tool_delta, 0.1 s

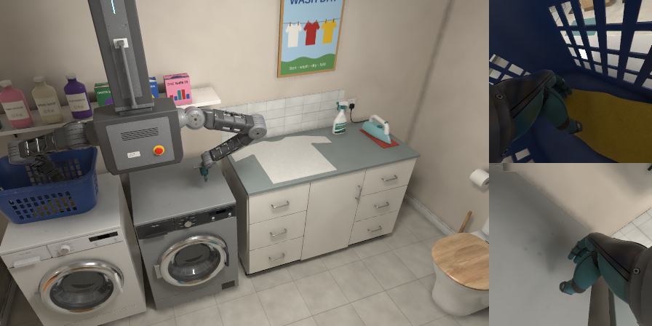R -260 1219 1648, 1 100 1, -34 -1 94, 54, tips 15 12 124, 21 81 125, 4 82 125, -13 82 122. L -1069 1236 1506, -20 98 7, -95 -21 24, 66, tips 15 -6 124, 21 -87 125, 4 -87 125, -13 -88 121. Base. Camera 2166, -1 56 83, 100 1 0

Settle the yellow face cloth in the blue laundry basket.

R500500500500500500501t500501500i500500500m500499500r500500500 L497495496504503482505t500502500i500498500m500498500r500498500 B500500500
